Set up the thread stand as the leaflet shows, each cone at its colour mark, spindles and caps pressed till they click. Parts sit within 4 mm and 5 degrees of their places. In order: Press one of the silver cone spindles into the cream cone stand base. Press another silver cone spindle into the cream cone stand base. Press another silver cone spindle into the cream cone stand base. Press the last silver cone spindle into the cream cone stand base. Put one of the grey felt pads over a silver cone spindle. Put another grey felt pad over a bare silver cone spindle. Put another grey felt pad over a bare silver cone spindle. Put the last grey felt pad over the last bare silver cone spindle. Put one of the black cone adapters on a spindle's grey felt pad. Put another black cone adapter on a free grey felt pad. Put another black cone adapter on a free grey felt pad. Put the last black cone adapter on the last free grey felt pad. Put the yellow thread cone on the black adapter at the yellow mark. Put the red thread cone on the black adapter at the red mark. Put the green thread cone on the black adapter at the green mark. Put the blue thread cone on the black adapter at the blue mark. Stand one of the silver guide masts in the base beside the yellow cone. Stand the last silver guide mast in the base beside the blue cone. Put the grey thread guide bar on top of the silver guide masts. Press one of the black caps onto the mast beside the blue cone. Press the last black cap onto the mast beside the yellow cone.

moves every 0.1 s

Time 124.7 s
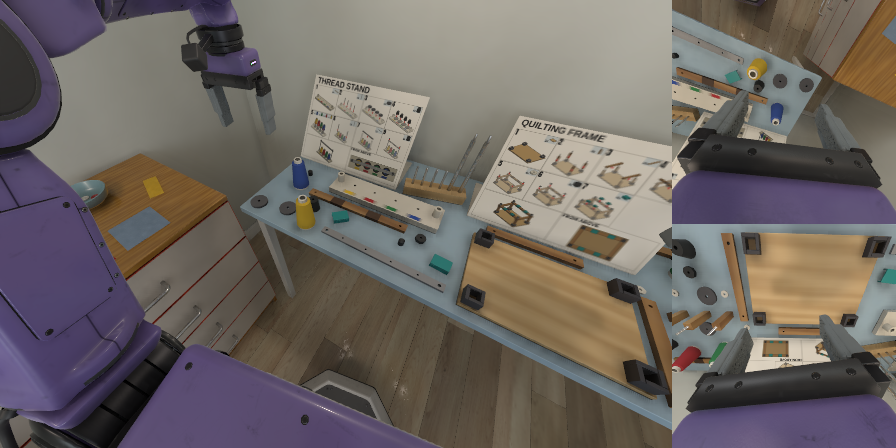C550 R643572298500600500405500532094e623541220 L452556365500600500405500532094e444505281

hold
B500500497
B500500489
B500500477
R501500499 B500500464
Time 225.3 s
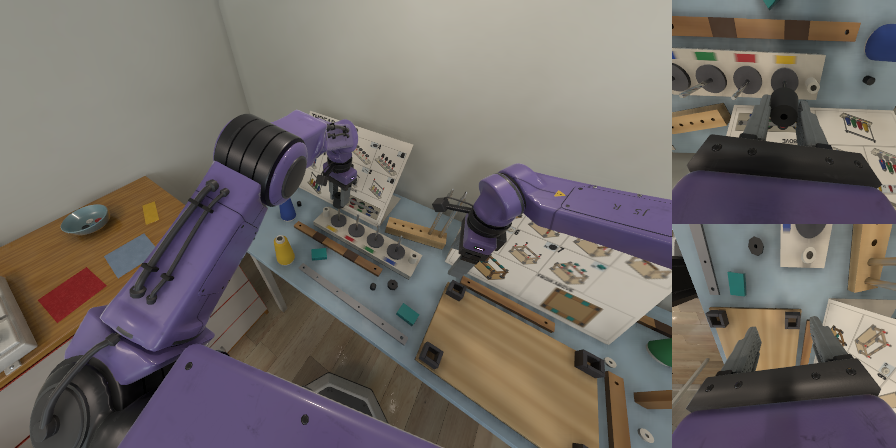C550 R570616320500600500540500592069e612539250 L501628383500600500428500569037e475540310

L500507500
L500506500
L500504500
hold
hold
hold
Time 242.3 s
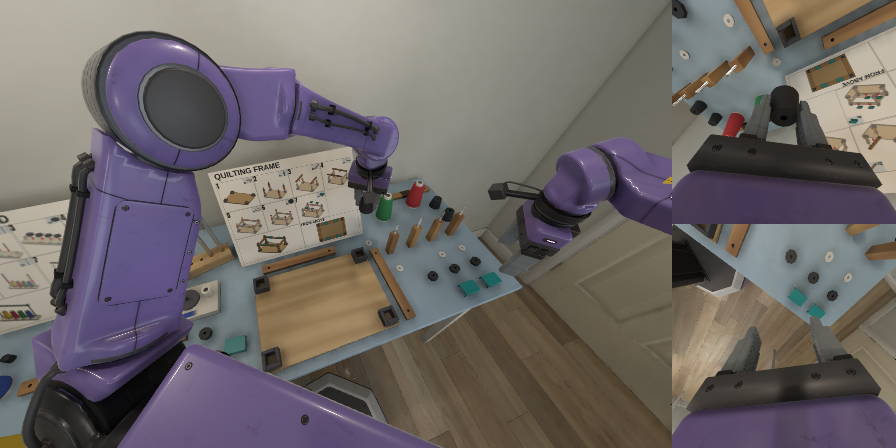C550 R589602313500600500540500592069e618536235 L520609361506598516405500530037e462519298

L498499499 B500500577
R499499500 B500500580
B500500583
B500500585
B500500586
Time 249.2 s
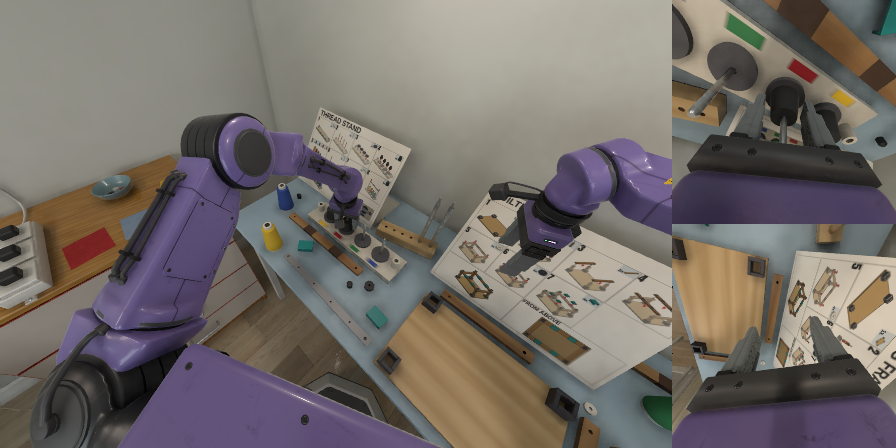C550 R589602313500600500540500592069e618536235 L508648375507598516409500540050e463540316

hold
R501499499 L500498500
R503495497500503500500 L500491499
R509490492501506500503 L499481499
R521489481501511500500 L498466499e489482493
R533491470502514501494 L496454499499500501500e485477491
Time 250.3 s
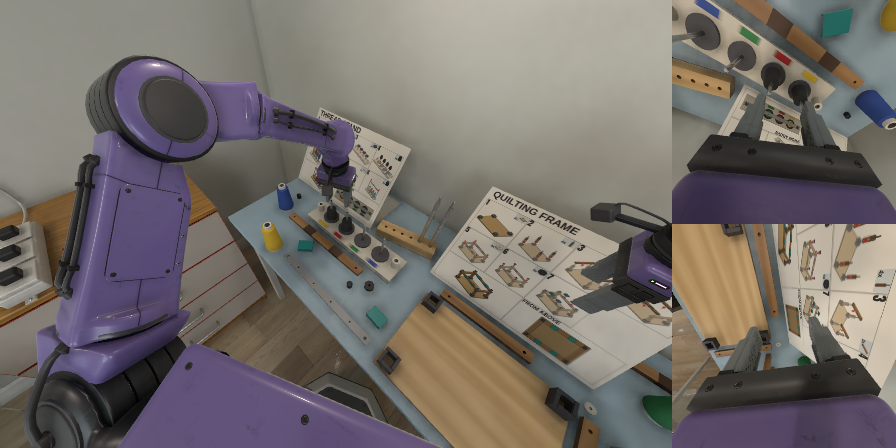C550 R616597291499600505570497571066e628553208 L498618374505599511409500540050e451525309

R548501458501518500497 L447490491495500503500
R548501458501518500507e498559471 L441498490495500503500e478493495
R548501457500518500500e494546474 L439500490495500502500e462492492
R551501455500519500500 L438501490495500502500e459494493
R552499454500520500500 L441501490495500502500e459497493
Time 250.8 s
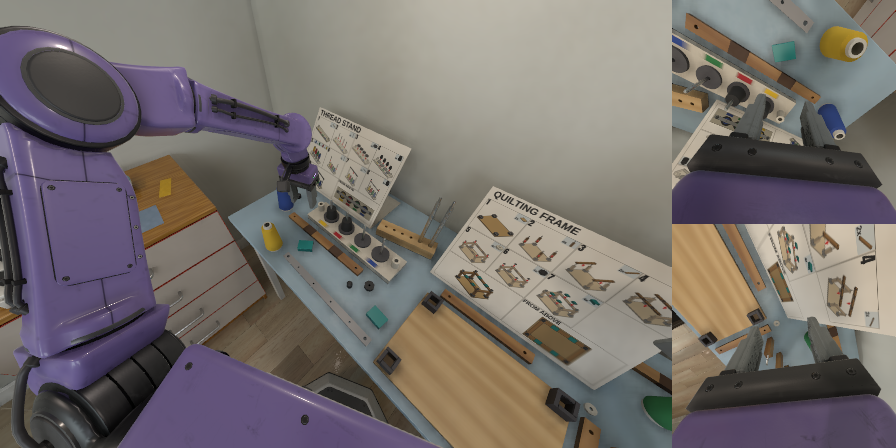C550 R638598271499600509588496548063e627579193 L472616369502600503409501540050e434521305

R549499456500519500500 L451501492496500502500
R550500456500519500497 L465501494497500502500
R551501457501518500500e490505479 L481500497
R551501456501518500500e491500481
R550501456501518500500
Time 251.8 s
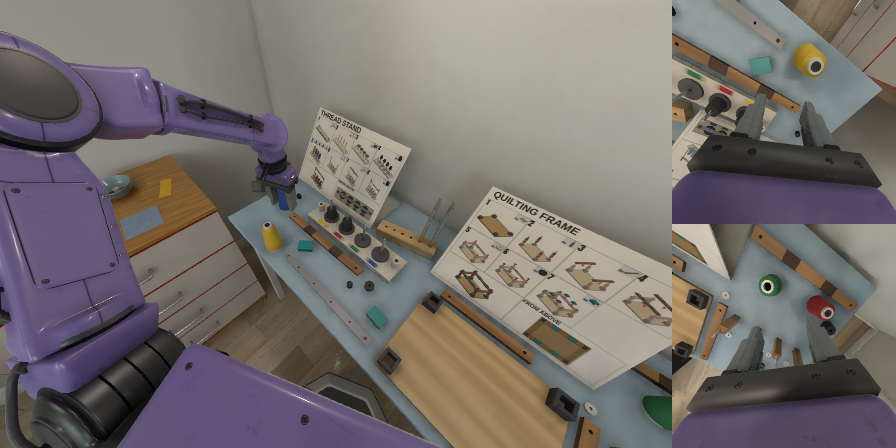C550 R681605234503599513600498492060e620587180 L460616367500600500409500541050e426520302

R538541467502518500500
R538543467502518500505
R538543467502519500500
R538543467501518499506
R537543467501518499500
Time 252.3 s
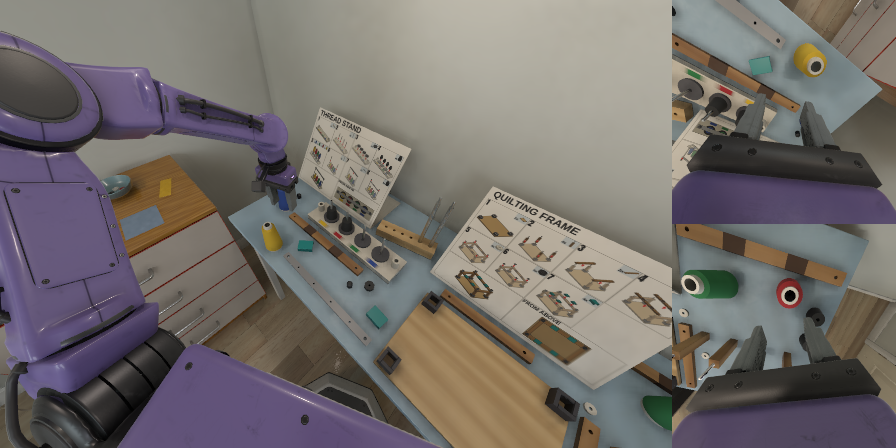C550 R698625219506599514593499464053e619594182 L460616367500600500409500541050e426520302

R537542468501518499500
R534541471501517499500e507498513
R529538475501514499500e508491511
R519530483501509499500e506491507
R510520490501505499500e503496504
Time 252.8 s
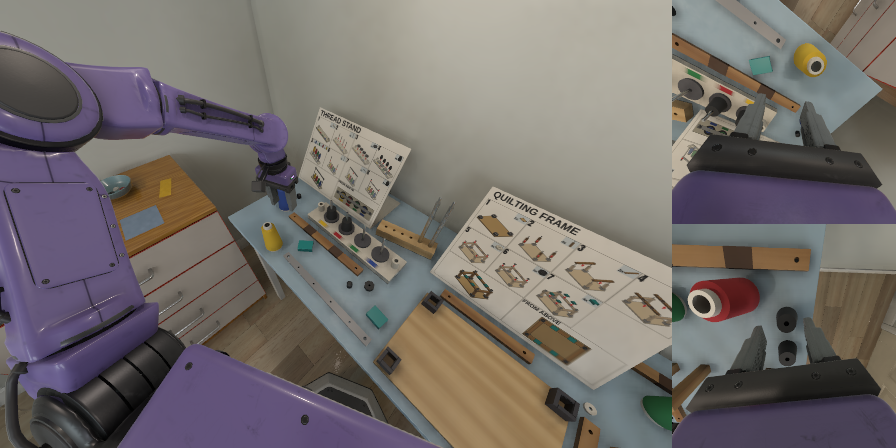C550 R710642208508599515584501445053e622592188 L460616367500600500409500541050e426520302

R504510496e500500501
hold
hold
hold
R500503501
R500508501
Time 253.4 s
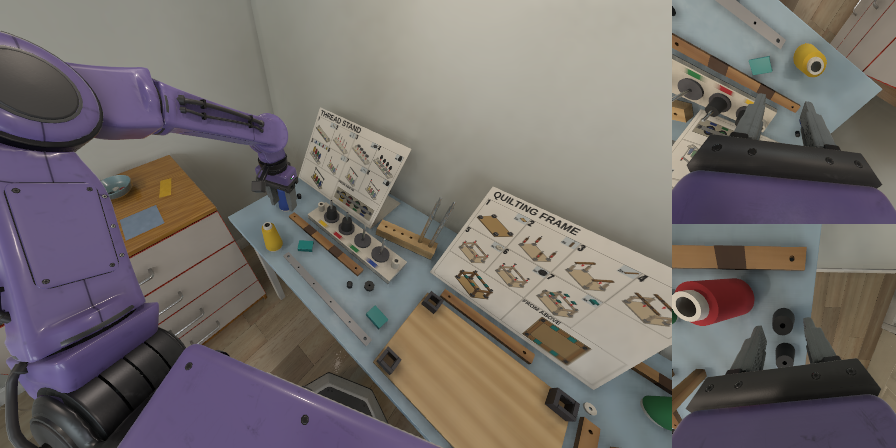C550 R711644208509598515583500444053e623592188 L460616367500600500409500541050e426520302

R500516502e499501500
R500522501e499502501
R499523501e500501500
R500520500e499502502
R500515500e499501501
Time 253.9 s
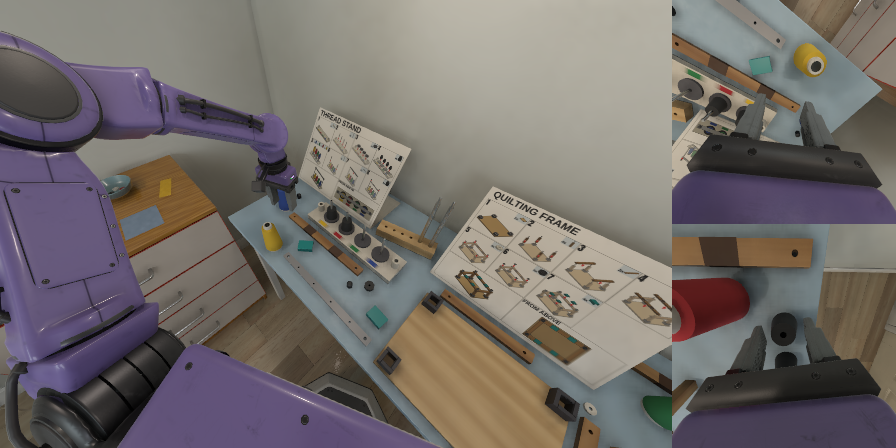C550 R711652208509598515583500444053e623593189 L460616367500600500409500541050e426520302

R500509500
hold
hold
R500500500
R500500500500500500460
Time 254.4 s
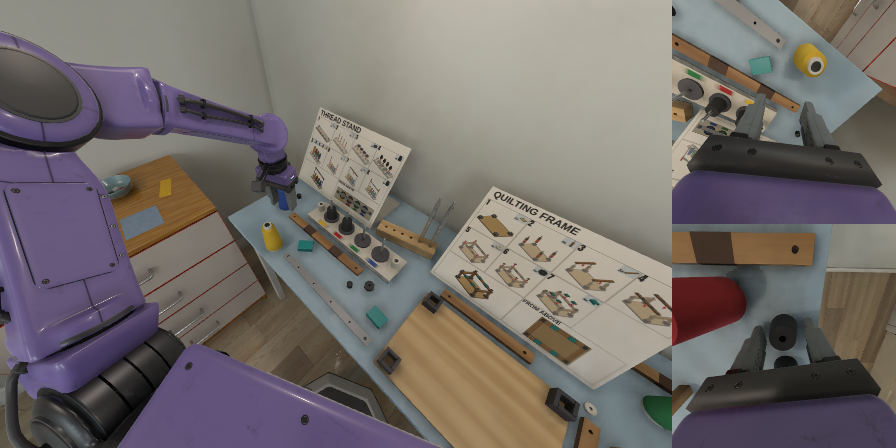C550 R711655208509598515583500444053e623593189 L460616367500600500409500541050e426520302

R500500500500500500460
R500500500500500500463
hold
R499496500
R497489501
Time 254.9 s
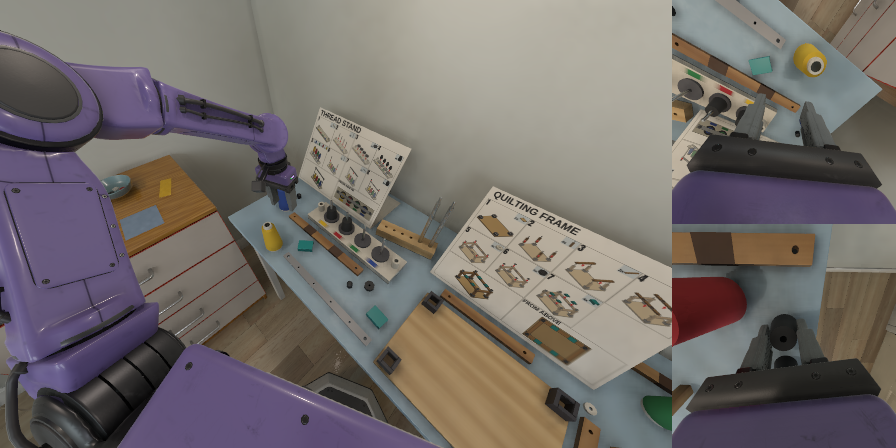C550 R711654208509598515583500444036e623593189 L460616367500600500409500541050e426520302

R488481504500499500500
R475472509
R463469515500498500500
R454471522500497500500
R449479530500497501500
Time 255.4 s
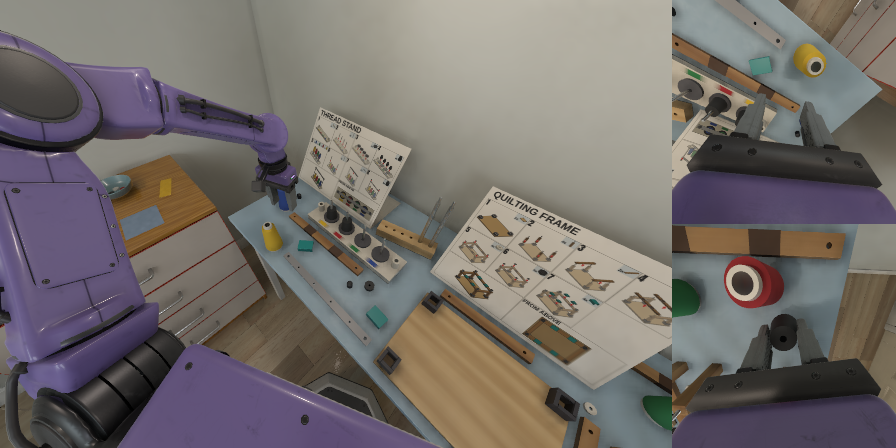C550 R697643214511598515585499447036e615596176 L460616367500600500409500541050e426520303

R447485535500496501500
R447489538500496502500e483511486
R447490539500496501500
R447491539500496501500
R447491539500496501500
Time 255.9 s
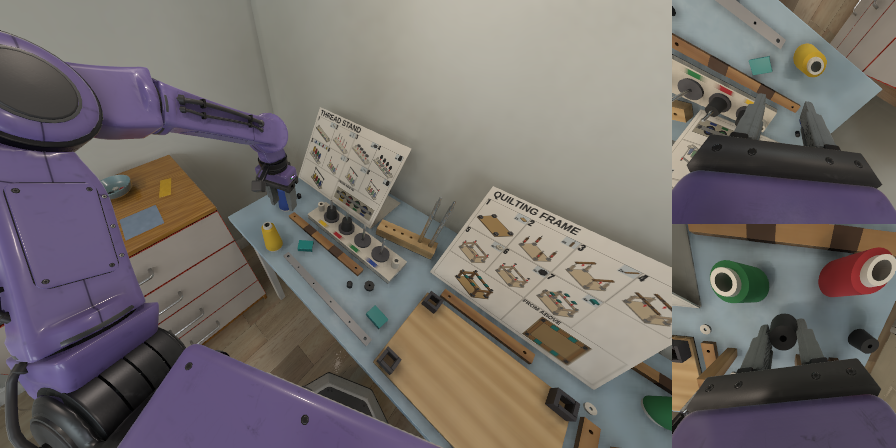C550 R673637231510598515588499452036e607601169 L460616367500600500409500541050e426520302

R447491539501496502500
R447490540501496501500
R446491540501493501500
R447492541500489501500
R447493541500484501500e509500510
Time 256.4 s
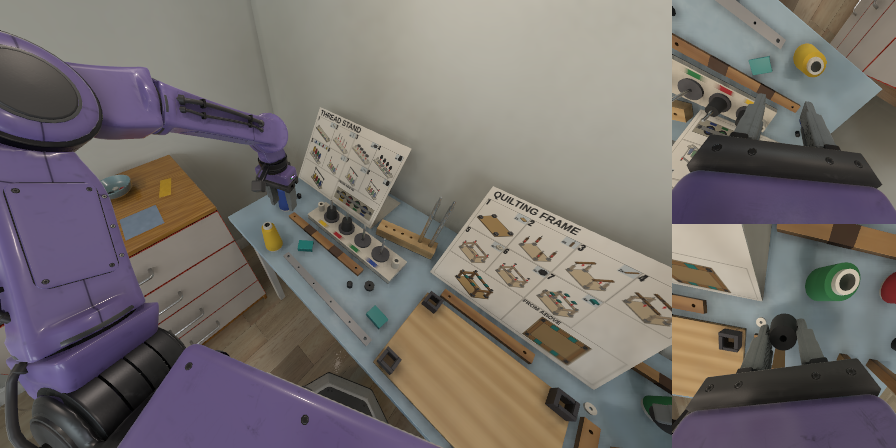C550 R649633249508598516592499462036e606601169 L460616367500600500409500541050e426520302

R447494542500480501500
R447494542501478501500
R447494541500477501500
R447493541501477501500
R447494541501477501500
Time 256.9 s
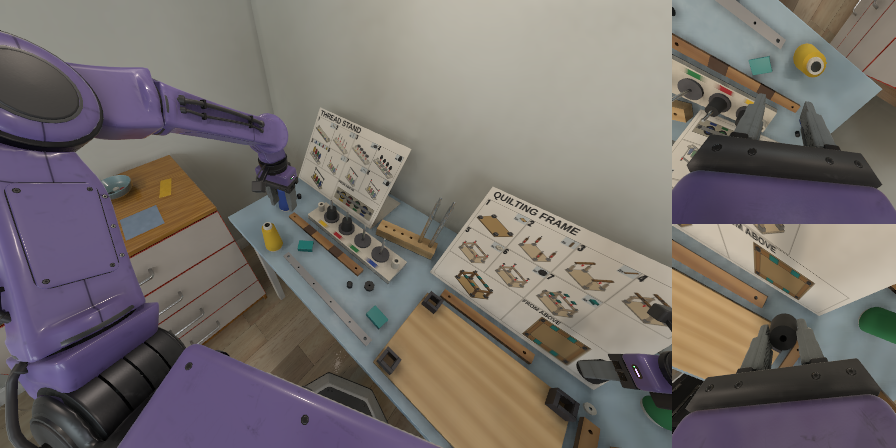C550 R625631268502599517600499495036e614598177 L460617367500600500409500541050e426520302

R447494542501478501500
R447494542501478501500
R447493542501477501500
R448493541501477501500
R449493540501480501500e519409556
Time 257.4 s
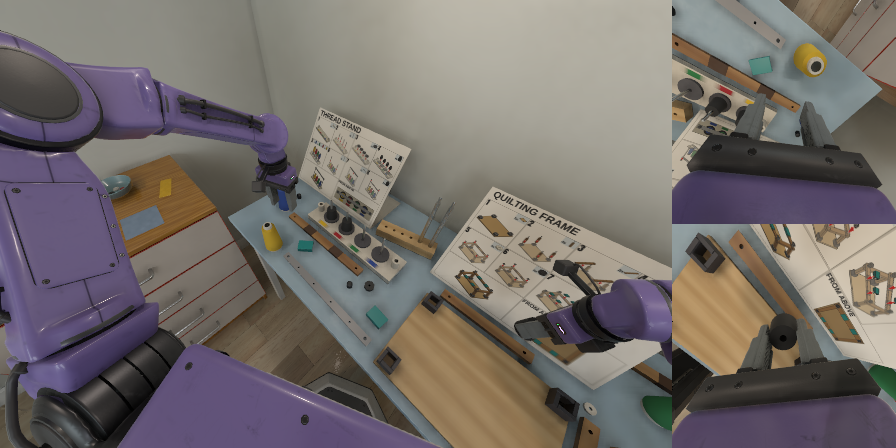C550 R601628287496599516595499530036e627581195 L460617367500600500409500541050e426520302

R450494540501484501500e506406563
R449495542501488501500e494424569
R448495544501492502500
R449496545
R450496545501498502500 L500500500
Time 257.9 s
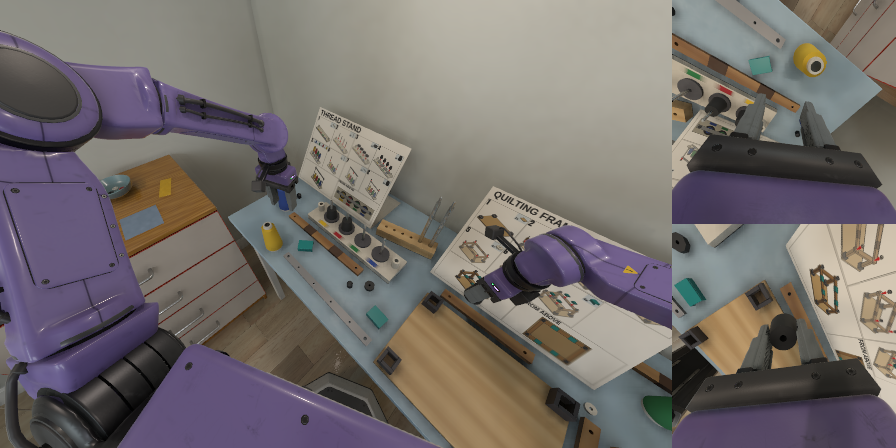C550 R578626305493599515590500544036e625547226 L460616367500600500409500540050e426520302

R451496545501498501500
R451495545501498501500
R451495545501498501500
R450496545501498501500
R451496545501497500500
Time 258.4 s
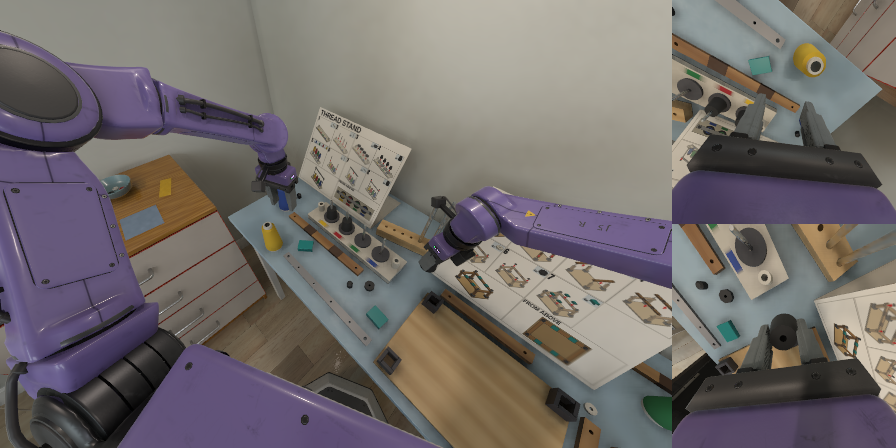C550 R558624324492599514589500546036e612541254 L460616367500600500409500541050e426520302

R451496546502497500500
R452495547502496500500
R454496548501496501500
R455496549501494501500
R456497549501494501500
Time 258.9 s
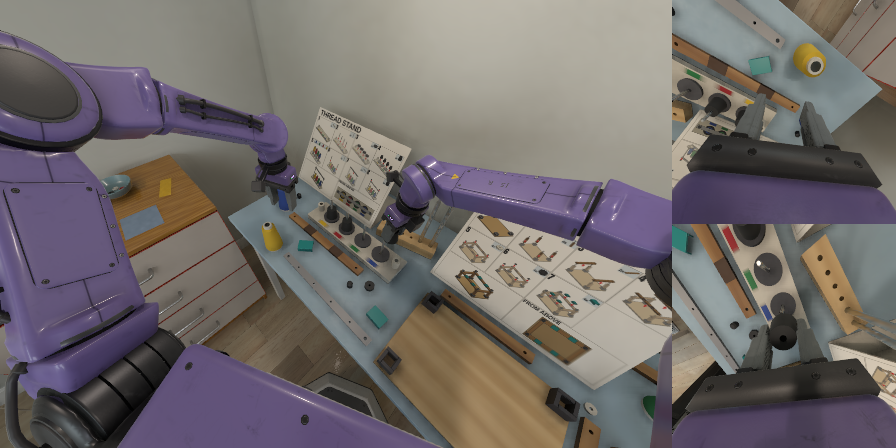C550 R535623347491599513585501553036e592545274 L460616367500600500409500541050e426520302

R458498547502494500500
R463501543502494500500
R472505533
R484507520501498500500
R493507509501499500500
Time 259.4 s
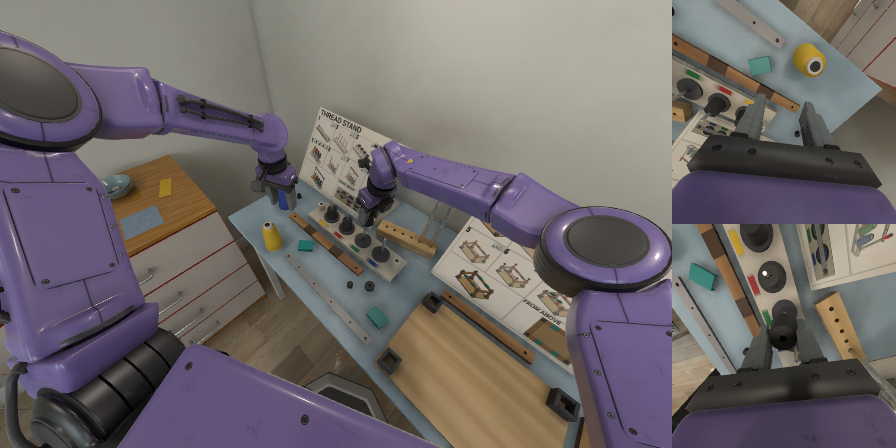C550 R522624361490599513581500559036e572554284 L460617367500600500409500541050e427520302

hold
hold
hold
hold
hold
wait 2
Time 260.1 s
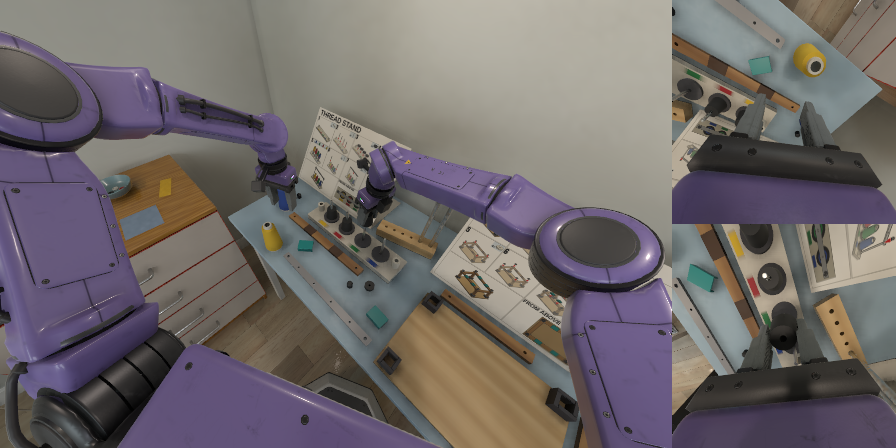C550 R521625362490599514581500559036e571555285 L460616367500600500409500541050e426520302

R500500499
R499501498
R499502498
R500504499
R500506499
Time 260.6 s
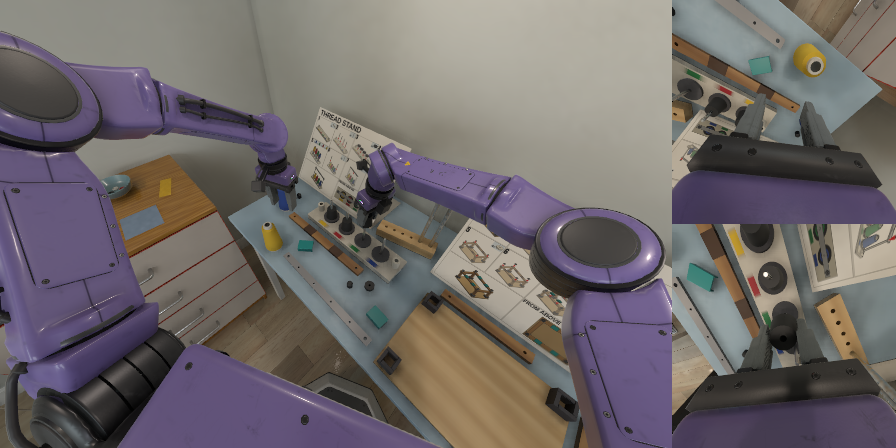C550 R521626362490599514581500559036e571555285 L460616367500600500409500541050e426520302

R500507499
R500507500
R500507500
R500506500
hold
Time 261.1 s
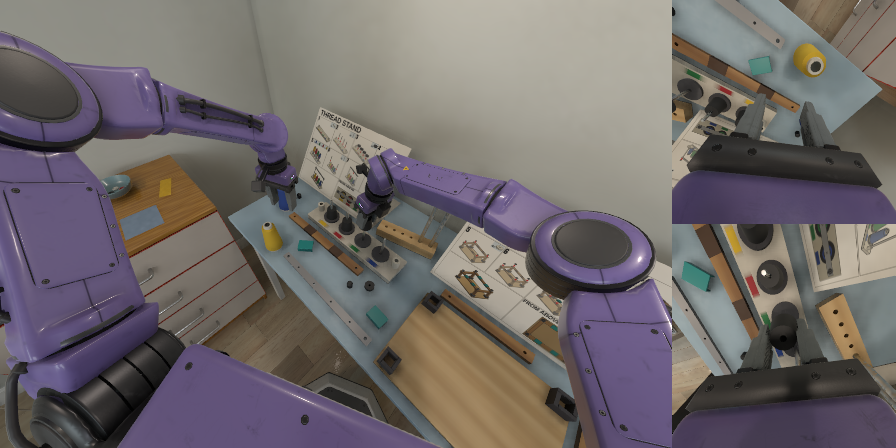C550 R521630361490599514581500559036e571556285 L460616367500600500409500541050e426520302

hold
hold
R501504500
R501510500
R500518500
R500525500
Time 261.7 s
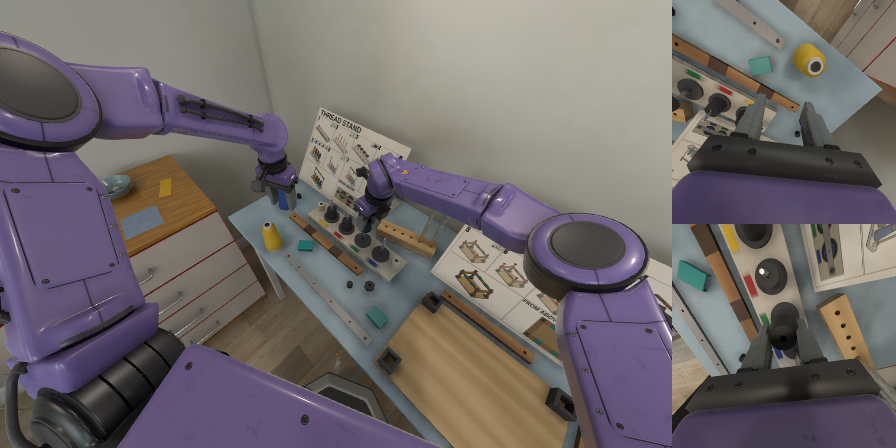C550 R521633361490599514581500559036e571558286 L460616367500600500409500541050e426520302

R500529500
R500529500501500500500
R500526500
R500521500
R500514500
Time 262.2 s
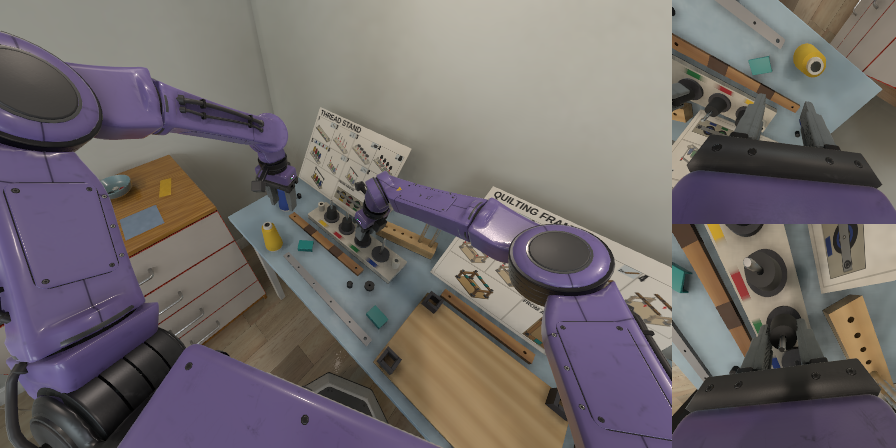C550 R521645361490598514581500559036e570565287 L460616367500600500409500541050e426520302

R500509500500500500515
hold
hold
hold
R500498500
R501491500
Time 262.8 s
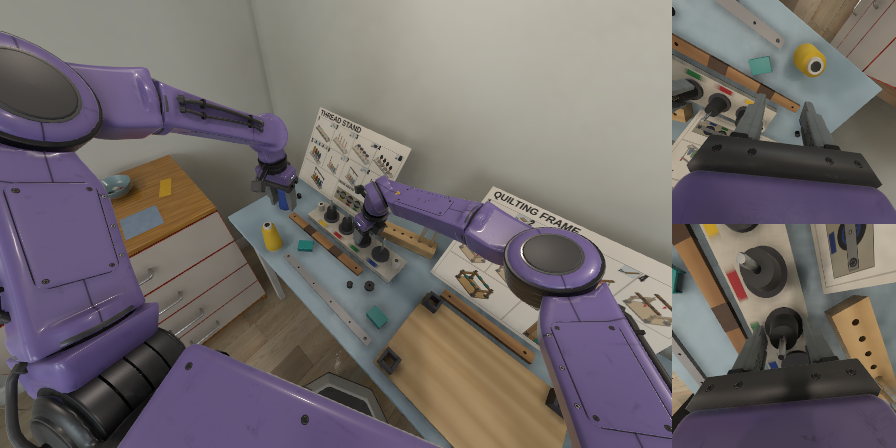C550 R521647361490598514581500559051e570566287 L460616367500600500409500541050e426520302

R501480500
R502466499
R504457495500501500500
R514460486499504500500e520467489
R525471476499508500500
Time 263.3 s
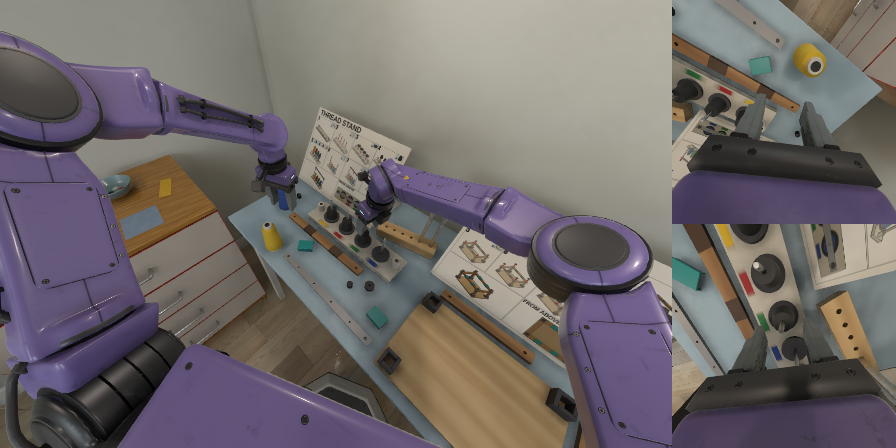C550 R523633360490598515582500558051e574557285 L460617367500600500409500540050e426520302

R537485465498512500500
R544493459498513501500
R548496455498514501500
R548497455498515501500
R547497454497515500500
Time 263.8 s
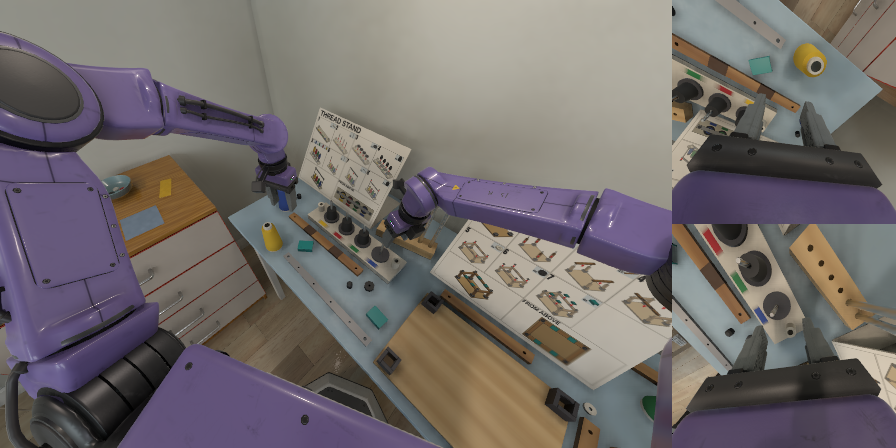C550 R540629344492599515591501542051e595546272 L460617367500600500409500541050e426520302

R547498455497515500500
R548497455497515500500
R548498455498515501500
R549498454498515501500e533494450
R548498454497514500500e530497447
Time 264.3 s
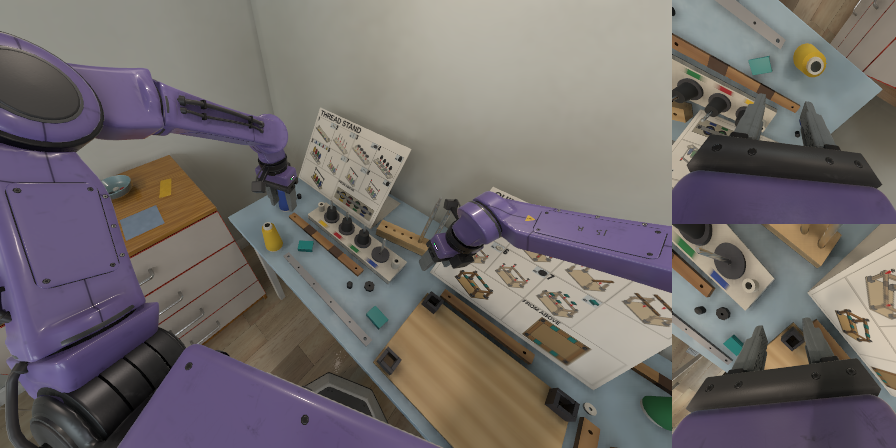C550 R564627322494599514598503517051e614542251 L460617367500600500409500541050e426520302

R548498454497514500500
R548499455497515500500
R548500455497515500500
R548500455497515500500
R548501454497515500500
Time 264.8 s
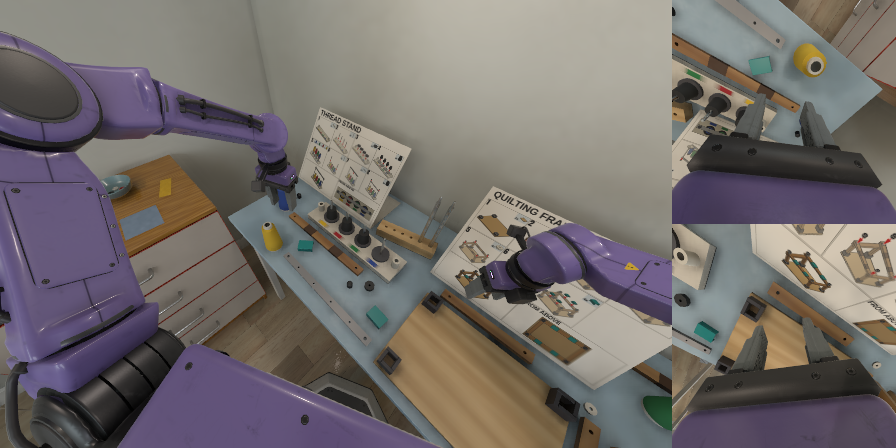C550 R584626303496599513600504497051e626547224 L460616367500600500409500541050e426520302

R548501454498515500500e514551431
R547501455498514500500e509581433
R545501456497514500500e497598441
R546502455497515500500e483592449
R548503453496516500500
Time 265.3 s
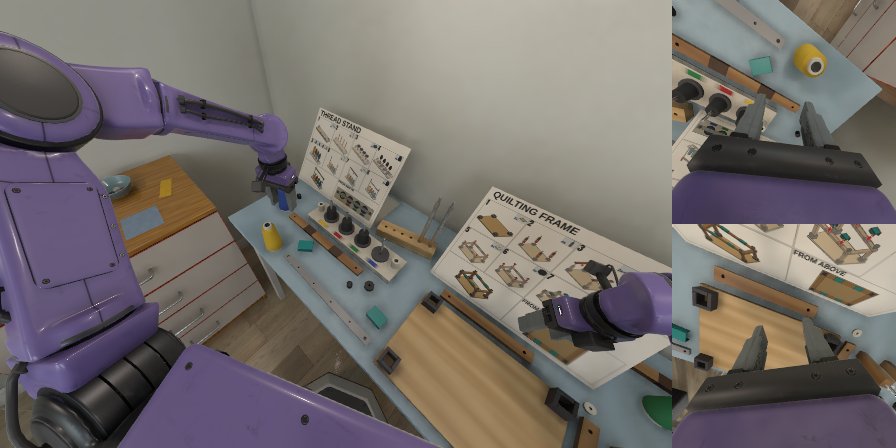C550 R605626284497599512597506475051e627583194 L460617367500600500409500541050e426520303

R548502452496516499500
R548501452496515499500
R548501453496515499500
R549501453497515500500
R549501454497515500500
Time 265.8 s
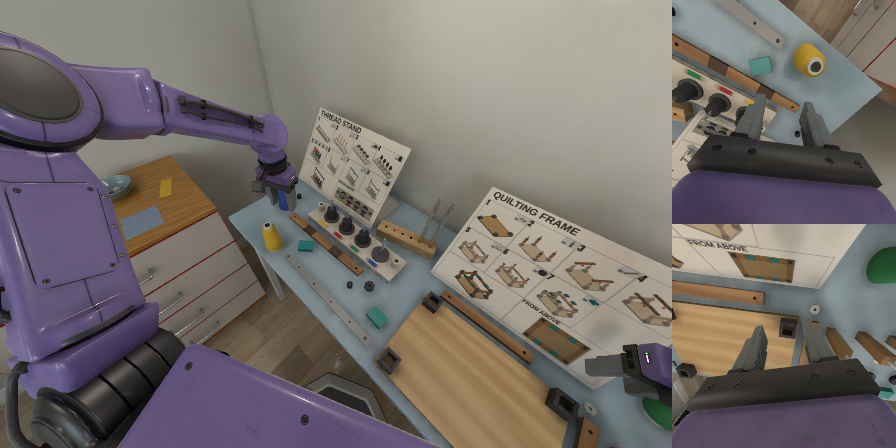C550 R629626261499600509587505450051e615597177 L460617367500600500409500541050e426520303

R549501454497515500504
R548503454497515500500
R548505454497515500500
R548508454497515500500
R547510454497515500500
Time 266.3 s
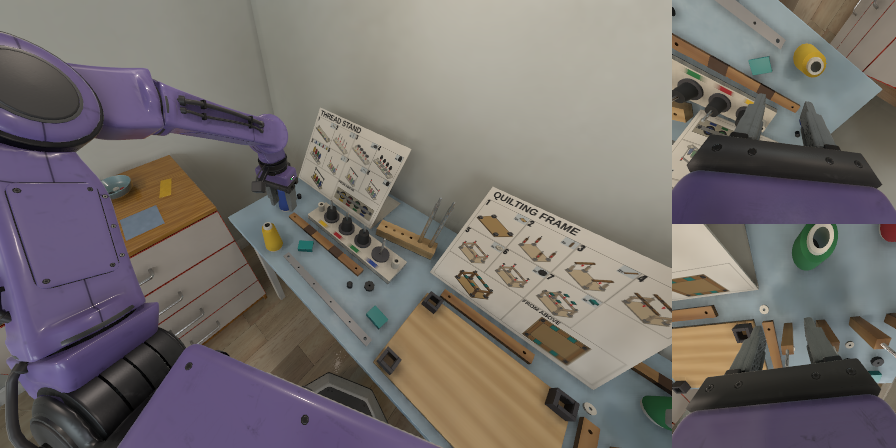C550 R648627242500600507574505433055e608597168 L460617367500600500409500541050e426520303

R547512455497515500500
R547512455498515500503
R547512455498515500500
R548512454498515500495e503500503
R547512454497515500500e507499507
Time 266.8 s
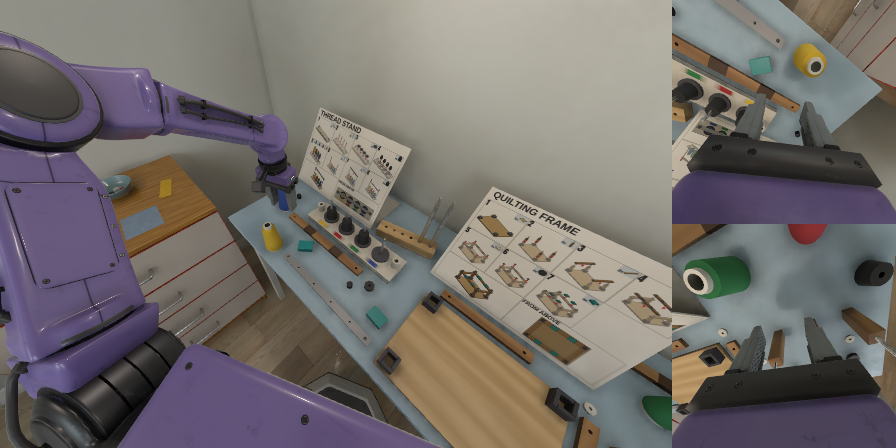C550 R672633220500600504554504416053e607596167 L460617367500600500409500541050e426520303

R547512454497514499500
R547512455497514499500
R546512456498514499500
R542513459498514500500
R536515465498511500500
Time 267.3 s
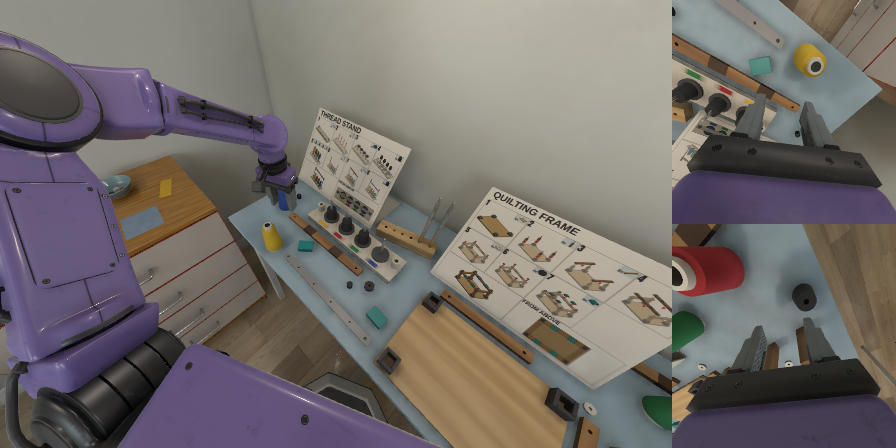C550 R693639200499600502534502406053e614594173 L460617367500600500409500541050e426520303

R524515477498507499500
R512513488499504499500
R504508495
hold
R501500499499500499500
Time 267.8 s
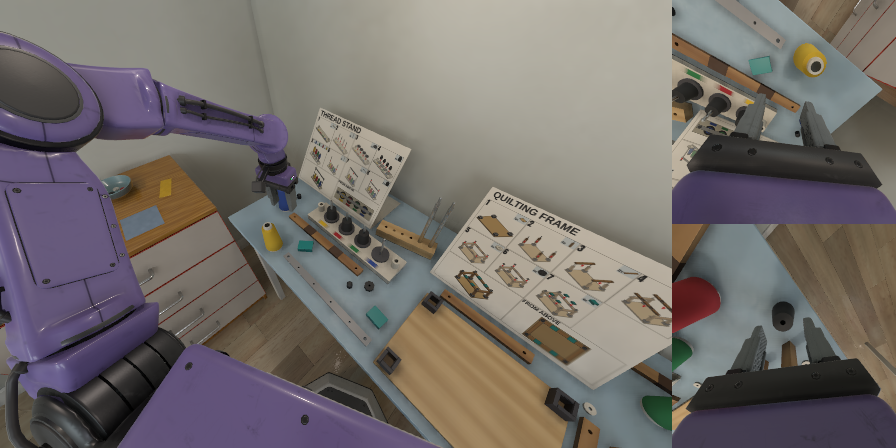C550 R699644194500600501528501404053e617593177 L460617367500600500409500541050e426520303

hold
hold
R500504500
R499509501
R499516501
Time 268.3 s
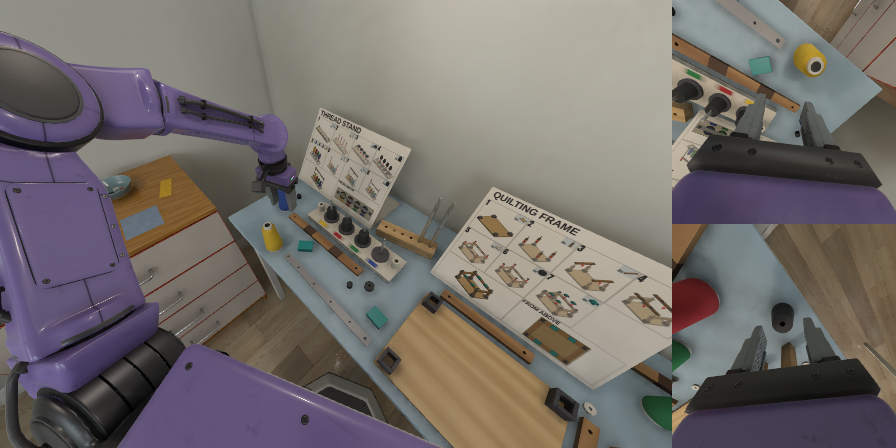C550 R699645194500600500528500404053e617593178 L460617367500600500409500541050e426520303

R500522501
R500523501
R500521501
R500515500
R499510500
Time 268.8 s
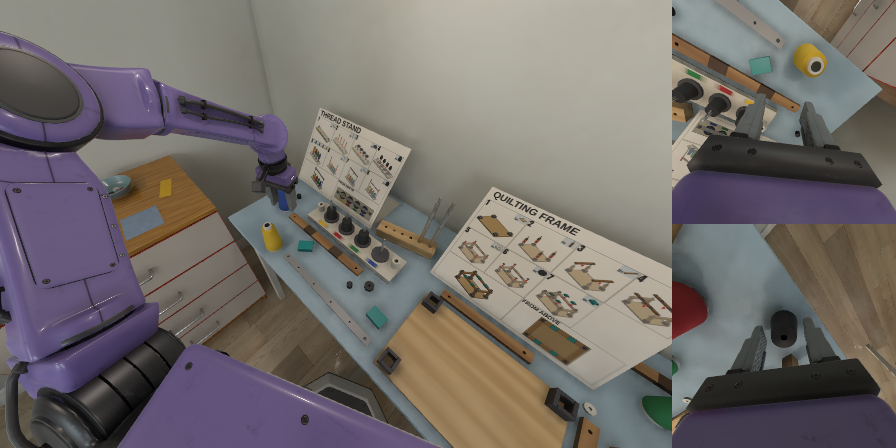C550 R699654195500600500528500404053e616597179 L460617367500600500409500541050e426520303

hold
hold
R500500500
R500500500500500500460
R500500500500500500460
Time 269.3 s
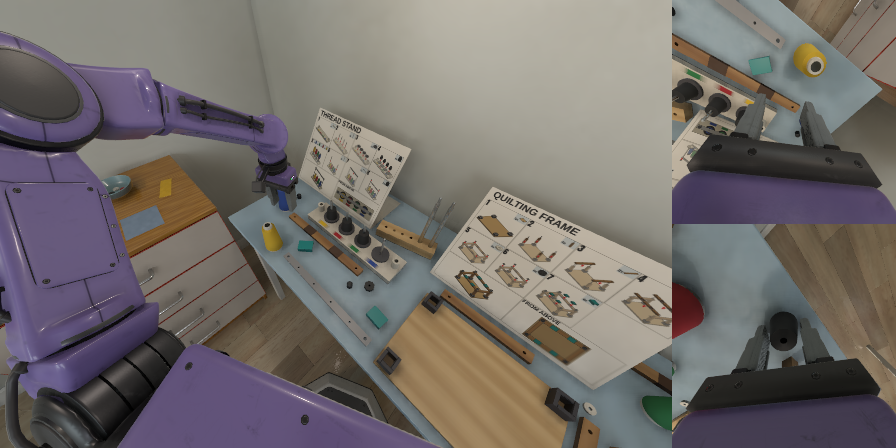C550 R699656195500600500528500404037e616597179 L460617367500600500409500541050e426520303

R500500500500500500460
R500499500500500500490
R500498500500500500490
R500492501500500500490
R500483503
R497470509
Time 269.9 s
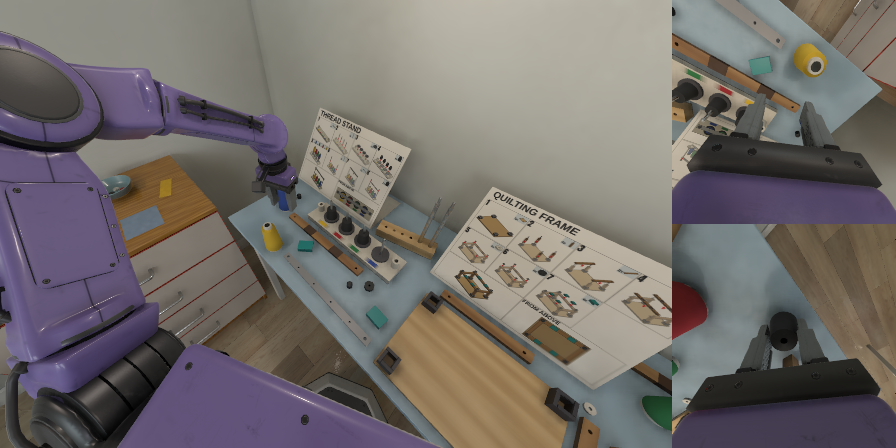C550 R699653195500600500528500404037e616596179 L460617367500600500409500541050e426520303

R492462516
R480462527500501500500
R468467535
R460472539500502501500
R457474541
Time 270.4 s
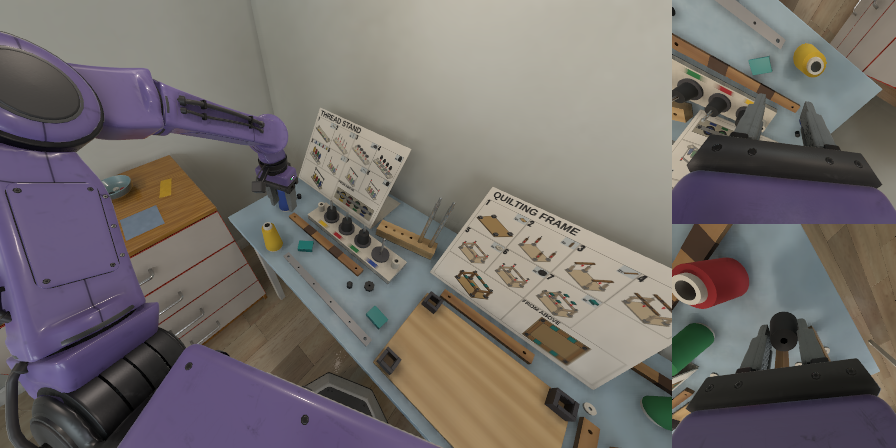C550 R691638206501600500527499404037e613594173 L460617367500600500409500541050e426520303

R457474542e493503493
R456475543501501501500e496502496
R456477543501502501500e499501499
R455481542
R453487542500502501500
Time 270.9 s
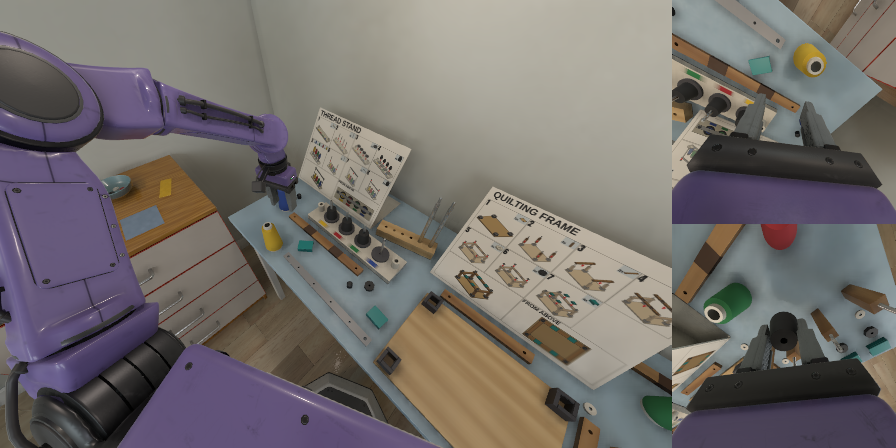C550 R671627225501600500525500403037e611595170 L460617367500600500409500541050e426520302

R451492543
R450496543500502501500
R450498543
R450499543
R450498543501501501500
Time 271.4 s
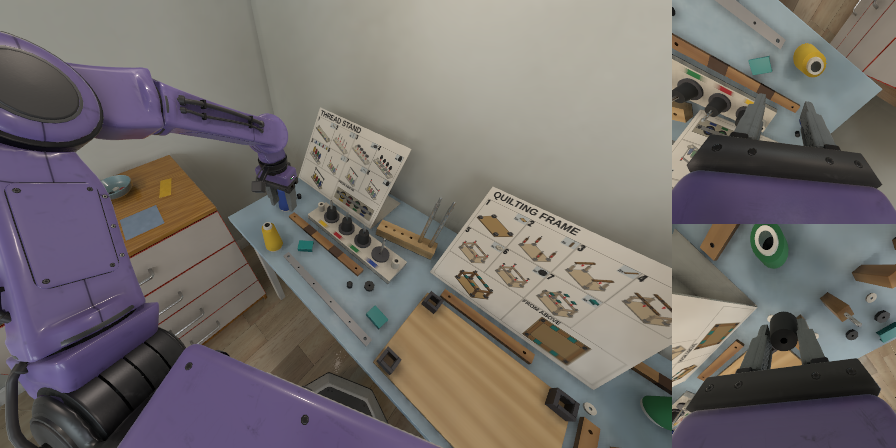C550 R647624246501600499522499403037e613596174 L460617367500600500409500541050e426520302

R450498543
R450498543501502501500
R450499544
R450498544e522484532
R450498544501501501500e524467533
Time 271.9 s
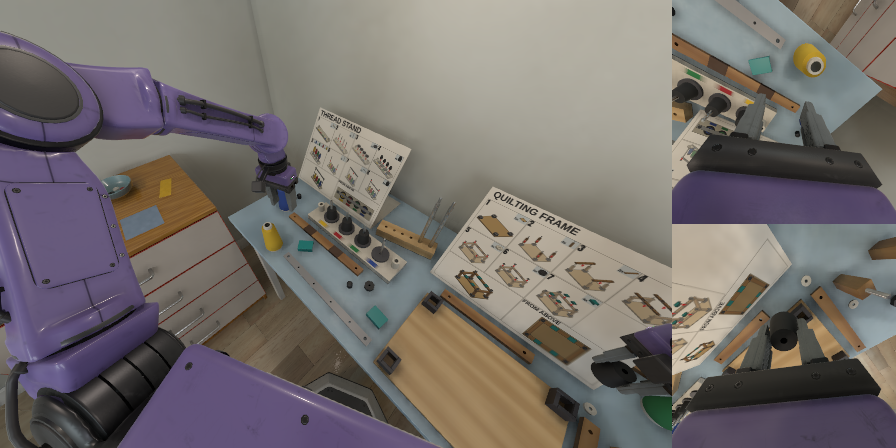C550 R624623266501600499520499402037e621594186 L460617367500600500409500541050e426520302

R450498543e524449536
R450498543e521429540
R451498543502502501500e513417548
R451498543502503501500e503420555
R449499544
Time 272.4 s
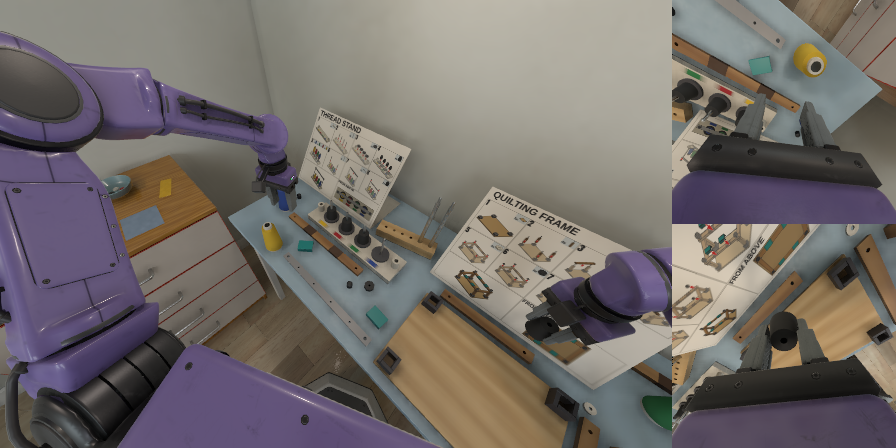C550 R602622285502600499518499402037e629561207 L460617367500600500409500541050e426520303

R449499545501502502500
R451500546
R451500546501502502500
R451500546
R451500546502502501500
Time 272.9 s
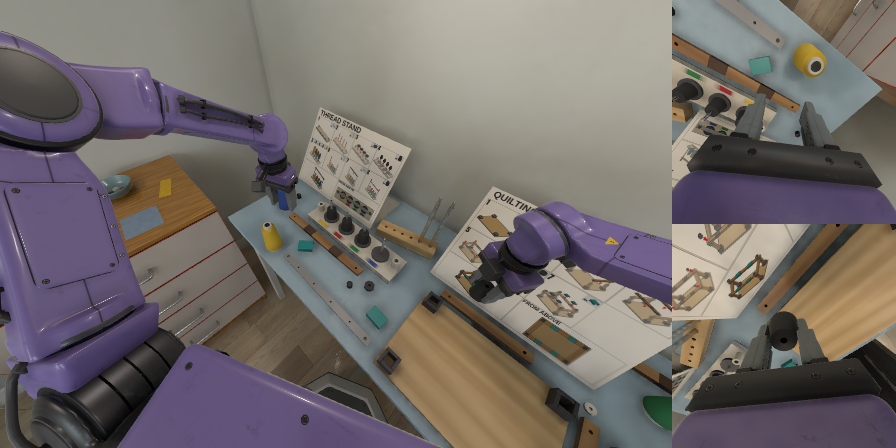C550 R580622305501600499516498401037e621544237 L460617367500600500409500541050e426520302

R451500546
R452500545
R452500546501501501500
R452500546501502501500
R452499546
